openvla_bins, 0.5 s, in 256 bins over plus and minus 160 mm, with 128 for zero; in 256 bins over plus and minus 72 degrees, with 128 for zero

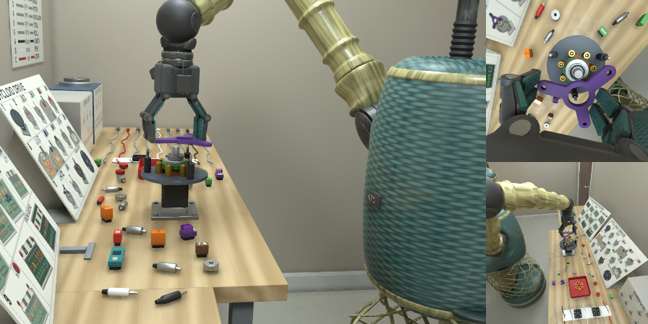R -141 -53 1040, -6 97 22, 90 -5 43, 94. Camera 375, 5 -97 -23

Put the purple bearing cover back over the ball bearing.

113 132 150 127 150 133 196
